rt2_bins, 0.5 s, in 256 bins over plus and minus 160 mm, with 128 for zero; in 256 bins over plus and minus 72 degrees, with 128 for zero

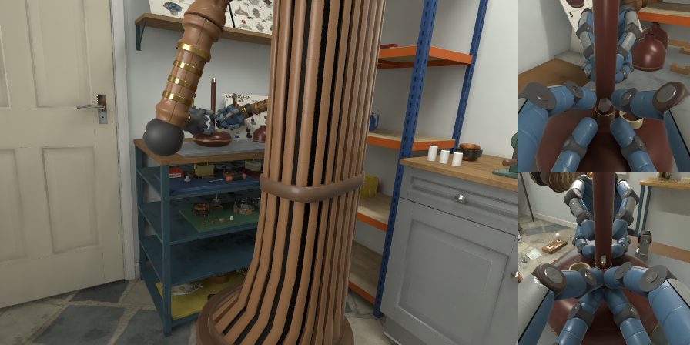R 607 -214 976, -27 94 -19, 72 7 -69, 7, tips 0 -13 178, 13 0 179, 0 13 178, -13 0 179. L 577 -113 977, 32 -93 -17, -63 -35 70, 28, tips 0 24 179, 24 0 179, 0 -24 179, -24 0 179. Base. Camera -639 834 1123, 66 -71 -24, -73 -69 6

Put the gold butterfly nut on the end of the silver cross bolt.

0 128 128 128 128 128 128 255 128 128 128 128 128 128 128 128 128 128 128 128 129 125 126 134 130 128 218 128 128 128 128 128 128 128 128 128 128 128 128 128 128 128
